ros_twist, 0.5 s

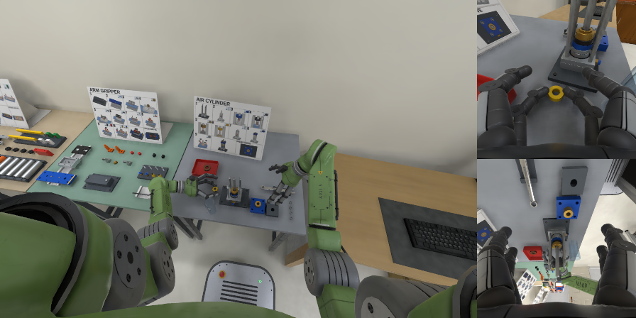R 457 -88 179, 0 41 -91, -100 0 0, 126, tips 18 -74 147, 18 74 147, -18 74 147, -18 -74 147. L 479 184 38, 29 -89 -34, -95 -31 0, 72, tips 18 44 147, 18 -44 147, -18 -19 147, -18 18 147. Base. Camera 105 11 826, 58 8 -81, 14 -99 0

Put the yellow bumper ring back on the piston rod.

right_twist: {linear: {x: 0.000, y: 0.000, z: 0.000}, angular: {x: 0.00, y: 0.00, z: 0.00}}
right_gripper: {position: 0.126}
right_thumb: {thumb_x: 0.000, thumb_y: 0.000, thumb_z: 0.000}
right_index: {index_x: 0.000, index_y: 0.000, index_z: 0.000}
right_middle: {middle_x: 0.000, middle_y: 0.000, middle_z: 0.000}
right_ring: {ring_x: 0.000, ring_y: 0.000, ring_z: 0.000}
left_twist: {linear: {x: 0.001, y: -0.003, z: 0.091}, angular: {x: -0.01, y: 0.00, z: -0.01}}
left_gripper: {position: 0.072}
left_thumb: {thumb_x: 0.000, thumb_y: 0.000, thumb_z: 0.000}
left_index: {index_x: 0.000, index_y: 0.000, index_z: 0.000}
left_middle: {middle_x: 0.000, middle_y: 0.000, middle_z: 0.000}
left_ring: {ring_x: 0.000, ring_y: 0.000, ring_z: 0.000}
cmd_vel: {linear: {x: 0.000, y: 0.000}, angular: {z: 0.000}}
